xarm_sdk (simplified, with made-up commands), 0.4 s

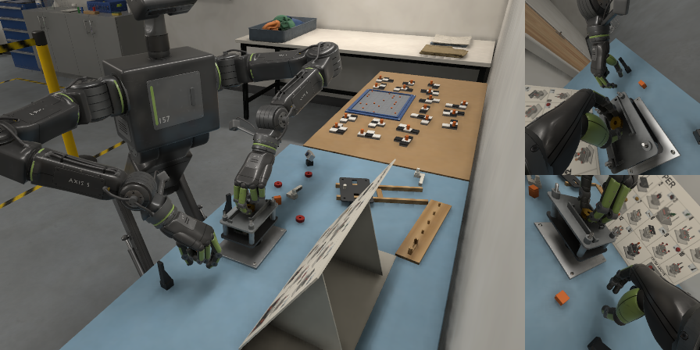R 477 -169 57, 0 0 -100, 66 75 0, 31, tips 15 24 125, 24 70 125, 6 69 125, -10 40 66, -21 39 59. L 443 -1 118, 2 0 -100, -40 92 -1, 19, tips 16 -29 124, 24 -63 125, 7 -63 126, -10 -43 56, -22 -42 51. Base. Camera 1116 -468 673, -69 52 -50, 61 79 -2
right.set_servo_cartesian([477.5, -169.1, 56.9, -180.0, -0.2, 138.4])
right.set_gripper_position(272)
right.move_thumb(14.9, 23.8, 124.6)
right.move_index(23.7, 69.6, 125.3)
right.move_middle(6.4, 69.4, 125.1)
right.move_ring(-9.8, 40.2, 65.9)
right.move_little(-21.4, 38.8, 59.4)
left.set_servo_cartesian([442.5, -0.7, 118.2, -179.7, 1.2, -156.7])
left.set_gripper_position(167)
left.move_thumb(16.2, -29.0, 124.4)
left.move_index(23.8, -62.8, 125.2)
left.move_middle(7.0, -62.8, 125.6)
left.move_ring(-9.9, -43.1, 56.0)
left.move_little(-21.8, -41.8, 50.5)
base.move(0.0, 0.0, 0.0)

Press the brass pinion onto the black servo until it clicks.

right.set_servo_cartesian([477.5, -169.2, 56.8, -179.9, -0.1, 138.4])
right.set_gripper_position(273)
right.move_thumb(15.0, 23.9, 124.7)
right.move_index(23.7, 69.5, 125.3)
right.move_middle(6.4, 69.5, 125.0)
right.move_ring(-9.8, 40.1, 65.9)
right.move_little(-21.2, 38.8, 59.5)
left.set_servo_cartesian([442.4, -0.6, 112.8, -179.7, 1.1, -156.7])
left.set_gripper_position(33)
left.move_thumb(16.3, -41.9, 121.4)
left.move_index(22.7, -56.2, 123.3)
left.move_middle(6.7, -56.7, 123.3)
left.move_ring(-10.0, -43.3, 55.9)
left.move_little(-21.5, -41.8, 50.5)
